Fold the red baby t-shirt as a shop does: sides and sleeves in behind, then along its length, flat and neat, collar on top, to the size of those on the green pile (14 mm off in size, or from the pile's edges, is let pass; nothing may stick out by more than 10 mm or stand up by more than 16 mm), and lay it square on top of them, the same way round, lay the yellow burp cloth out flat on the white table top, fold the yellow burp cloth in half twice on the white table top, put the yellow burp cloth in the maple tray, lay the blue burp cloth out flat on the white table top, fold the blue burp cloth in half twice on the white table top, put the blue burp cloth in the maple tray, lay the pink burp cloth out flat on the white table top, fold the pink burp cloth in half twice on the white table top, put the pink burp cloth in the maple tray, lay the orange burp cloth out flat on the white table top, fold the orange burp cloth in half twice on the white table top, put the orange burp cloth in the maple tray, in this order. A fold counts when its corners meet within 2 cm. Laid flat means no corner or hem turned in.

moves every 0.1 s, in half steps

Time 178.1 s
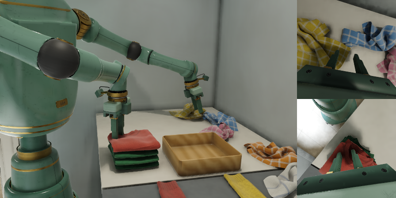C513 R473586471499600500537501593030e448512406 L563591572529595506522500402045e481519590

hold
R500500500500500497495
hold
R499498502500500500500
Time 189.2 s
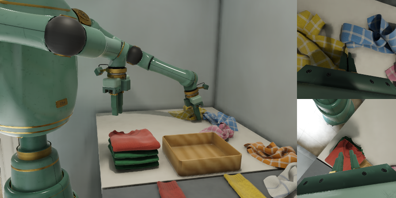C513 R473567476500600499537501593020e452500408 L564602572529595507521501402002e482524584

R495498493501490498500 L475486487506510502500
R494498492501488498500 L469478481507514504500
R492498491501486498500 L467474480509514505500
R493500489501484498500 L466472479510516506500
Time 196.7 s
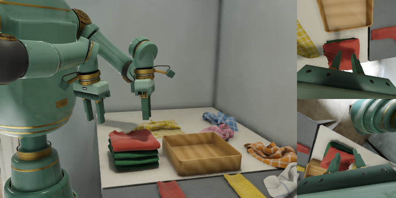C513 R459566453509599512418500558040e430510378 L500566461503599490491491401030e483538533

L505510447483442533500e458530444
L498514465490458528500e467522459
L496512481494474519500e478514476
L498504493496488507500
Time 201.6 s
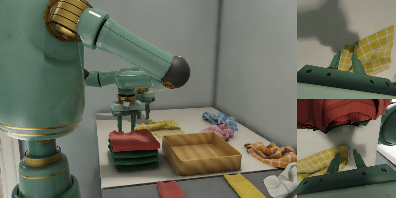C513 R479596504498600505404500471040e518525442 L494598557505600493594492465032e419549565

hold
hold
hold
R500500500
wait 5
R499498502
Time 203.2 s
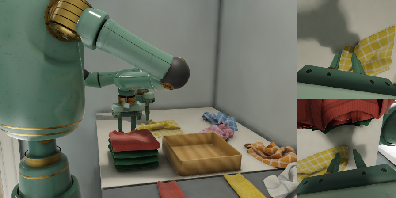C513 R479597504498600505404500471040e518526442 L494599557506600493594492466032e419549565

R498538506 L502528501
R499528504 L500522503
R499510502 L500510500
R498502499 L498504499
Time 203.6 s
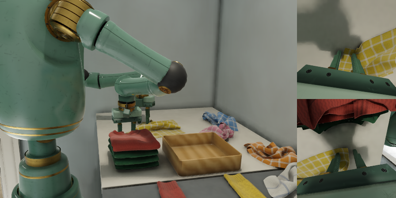C513 R478603505498600505404500470040e516529443 L495603557506600493594492465032e419549565

R500504500 L498504499
R500504500
hold
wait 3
R500502500500500500495 L498502499
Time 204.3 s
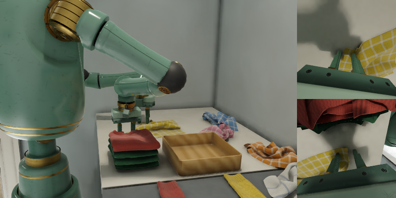C513 R478603505499600505404500471040e516529443 L495603557506600494593492465032e419549565

R503502500
R503502500499500502495
R504502501
R504502501500500500496 L498504499497500500495
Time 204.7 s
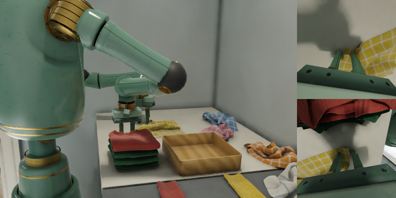C513 R479603505499600505404500471031e516529443 L495603557506600493593492465032e419549565

R504502501 L501504498
R506502500500500500495 L503504497500500500491
R507502501 L505502497
R507502501500500500496 L508502496498500499494
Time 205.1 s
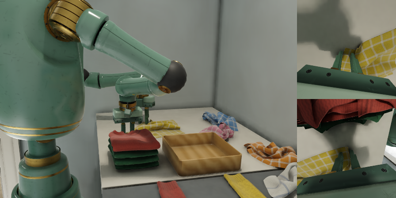C513 R480603505499600505404501470021e516528443 L495603557505600493594493465023e420549564

R506504502 L508502496
R506502502499500502496 L507502498498500499495
R507502501 L507502498
R507502501500500500496 L507502498501500498496
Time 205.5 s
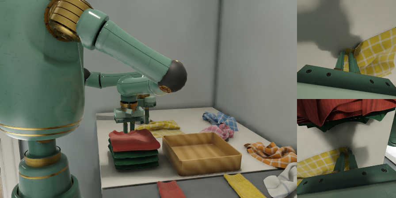C513 R481603506498600504404500470013e517528443 L496603557505600492594492466014e421548564

R507504501 L507502498
R507504501500500500497 L507502498500500500497
R507502501 L505502497
R507504501 L504502498498500499495
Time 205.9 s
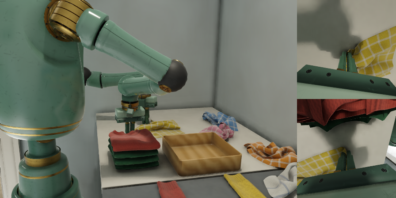C513 R482603506499600505404500470005e517528443 L497603556506600493594492465005e422547563

hold
R500502500500500500495 L500502500
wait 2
L500504500
hold
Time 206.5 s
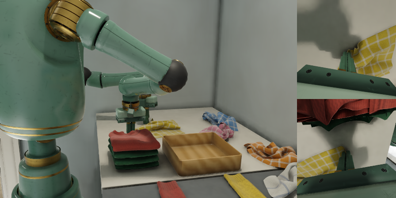C513 R482603506499600505404500471002e517528443 L498603556506600493593491465000e422547563

hold
R504490498501502498500 L499492502500496500500
R510478498501504498500 L497478503498494499500
R511468499503504497500 L499466504498492499500
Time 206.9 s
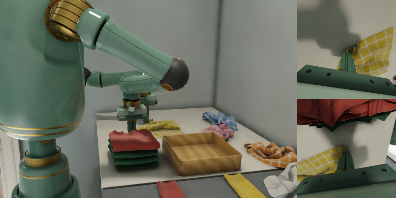C513 R484600506500600505404501472002e518526442 L498600557507599492594491469000e422548564

R511462499503506497500 L499462507498492499500
R513460500503506497500 L499462507496492499500
R511462499503506497500 L498462509496490499500
R510466498501506498500 L499466507498492499500
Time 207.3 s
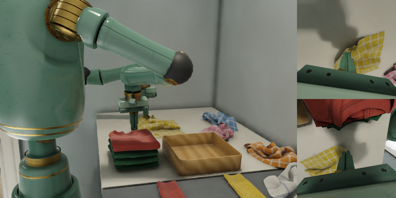C513 R486591506502600508403504477002e520522440 L498591558509599491596489476000e421547566

R510472498501504498500 L499472504498494499500
R506484500501502498500 L499484502
R502494501 L500494500
hold
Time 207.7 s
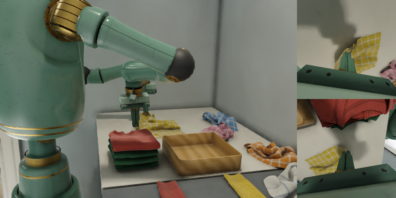C513 R488588506503600508403505478002e521519439 L498589559510599490597488478000e421547567

hold
R507486501501500498500 L500486503501496498500
R516472503501498496500 L502474504500492497500
R519464506502496494500 L502466507498488496500
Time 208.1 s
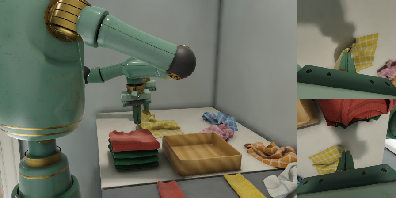C513 R489585506505599509403507477002e522517439 L498586559511599490597487480000e421546567

R522462508502496494500 L502462510498486496500
R528458508502496494500 L502458510500486494500
R532454509502496494500 L505456510500486494500
R533450510504496493500 L509452511498484493500
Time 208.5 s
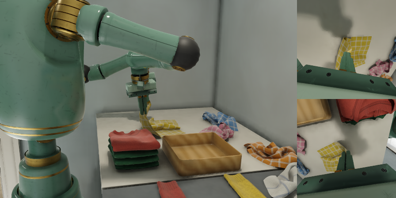C513 R496574508509599512404512474002e524511438 L499575562517598491598482493000e421545569

R536450510504494493500 L509452511498484493500
R539450512504494493500 L511450512498482493500e510490503
R542450515502496491500 L511448515498482493500e513488503
R547448516503496490500 L514446514498482493500
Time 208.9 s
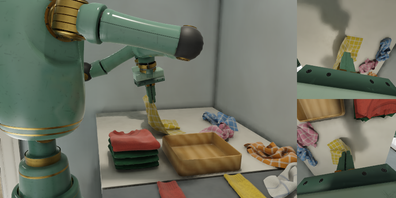C513 R504565511514598514406517471002e525504437 L501565564523597492597477505000e423543570

R545448517503496490500 L514448517500482494500
R547448519503496490500 L516450516501486493500
R547450519503496490500 L517450517502488491500
R547450519505498488500 L520450520502490491500
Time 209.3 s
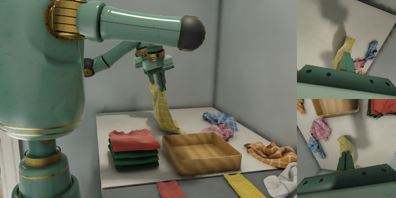C513 R516552515521596518409526468002e526498436 L506553569530595496594471517000e427538573

R547450522505498488500 L523450519502490491500
R547454522503498490500 L527452518502490491500
R546454520505498491500 L529454519502490491500e523474498
R546456520505498491500 L529456519502490491500
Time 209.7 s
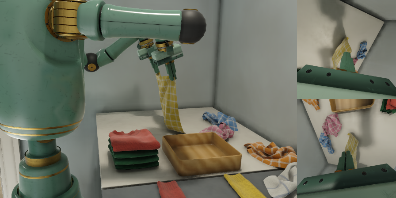C513 R525543519527594521411532468002e527493437 L511544573535594499591466523000e431532574

R546460520503498490500 L528458516502490491500
R544462522503498490500 L527462518502490494500
R543464521503500490500 L529464519502492494500
R539468519502500491500 L528468516501494493500
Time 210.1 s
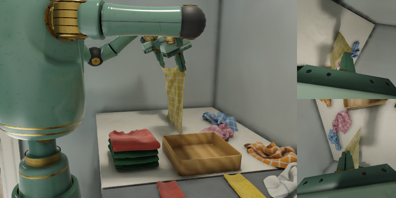C513 R537534524534591523414540468002e527490440 L518534577540592503587461529000e436525574

R534472518504498493500 L524470515502494494500
R531476516504498493500 L521474512502492494500
R527482512 L518480510502494494500
R515490507501500496500 L510488506
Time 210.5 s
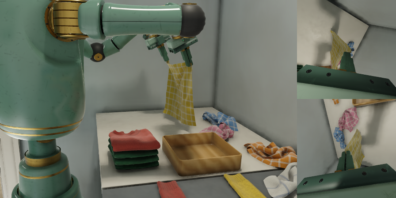C513 R543530527536590525416543468002e527489442 L523530579543590506584457532000e439520575

R503496503
hold
hold
hold
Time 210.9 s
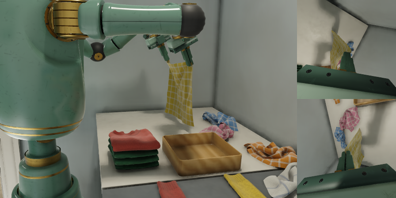C513 R543529528538589525416544468002e527489442 L523529580543590506584457532000e439519575

hold
L497500500
hold
L497498500
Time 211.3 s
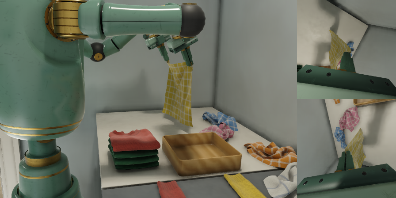C513 R543529528537589525416544468002e527489442 L523530580544590506584457532000e439520575

hold
hold
hold
hold
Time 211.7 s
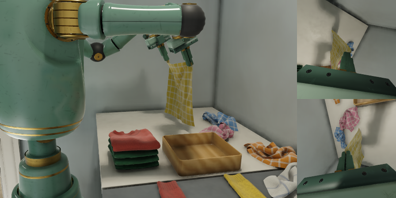C513 R543529528537589525416544468002e527489442 L523529580544590506584457532000e439520575

hold
hold
hold
hold
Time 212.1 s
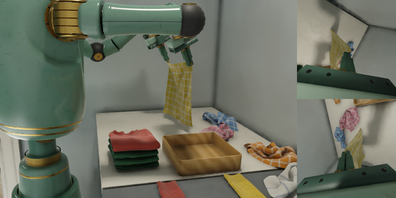C513 R543529528537589525416544468002e527489442 L523529580544590506584457532000e439520575

hold
hold
hold
hold
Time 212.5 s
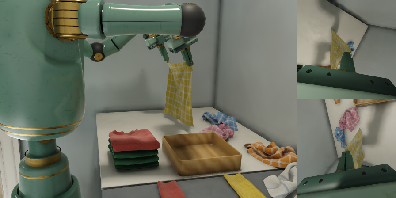C513 R543529528537589525416544468002e527489442 L523529580544590506584457532000e439520575

hold
hold
R490508494 L488510495
R481518489 L478520492
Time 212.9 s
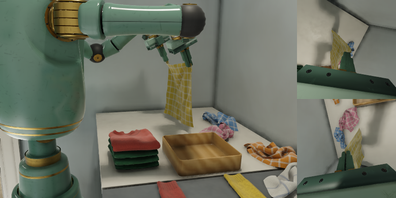C513 R542531527537589525416544468002e527489442 L521531579543590506584457532000e438521575

R473524485 L474526491
R472528484502498501500 L474528491498500499500
R469532484500498503500 L469534490
R466534484 L465538489
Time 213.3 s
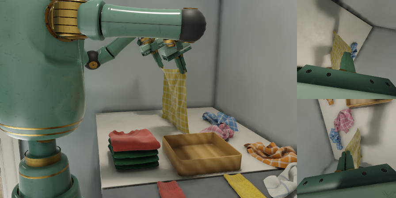C513 R535537524536590526416543467002e527492439 L515538577544589506584456533000e432529575

R465536486 L462540489
R462542486 L461542488e465544492
R460544485499500502500 L460544485e465544489
R462548483 L459546484500500503500
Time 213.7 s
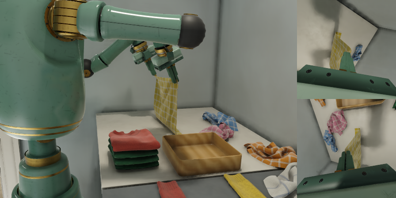C513 R528546521536590525416543467002e527496437 L507546575544589506584456533000e424539574

R463550482499500502500 L458550485
R460550482 L459550484499500502500
R457552482499500502500 L457550482497500503500
R455552483 L456550481
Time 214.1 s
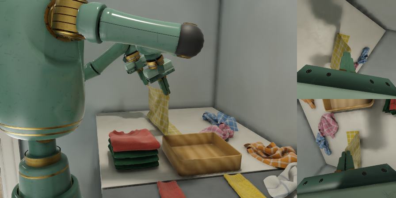C513 R518559517535591524415542467002e526503436 L497559571543590505585458533000e414548573

R453550484500500503500 L456550484
R453548484 L455552485500500503500
R452550483499500504500 L455552485
R453550481496500507500 L455550483499500502500e446528486
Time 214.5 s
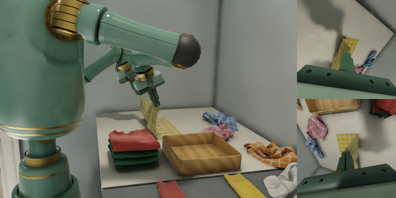C513 R508570513532592524414539467002e524510437 L487571567542591506585459533000e402554572

R453552481496500507500 L454550480
R454550480498500506500 L456548481
R454548480498498506500 L455548483499500502500
R456546481498498506500 L453548481
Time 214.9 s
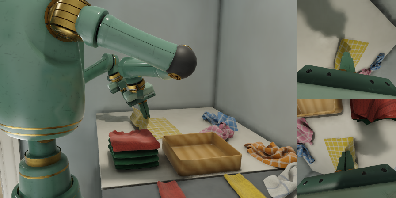C513 R498581509527594522412534465002e522517437 L477582563541591505585460534000e390559570

R456544481498500506500 L455544483500500503500
R456542481498500506500 L457542482
R456540481496500507500 L459540481499500502500
R457536482498500509500 L457536482497500503500
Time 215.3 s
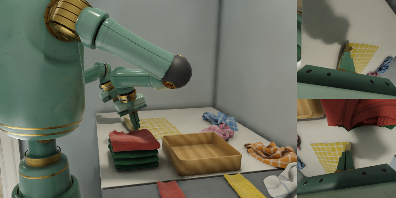C513 R488591505522595520411528465002e519524437 L467591559540592504586461534000e378561568

R459532484498500509500 L457532482
R460530485496500507500 L459528484499500504500
R463526487498500506500 L462526486499500504500
R466524487498500506500 L465524486499500504500
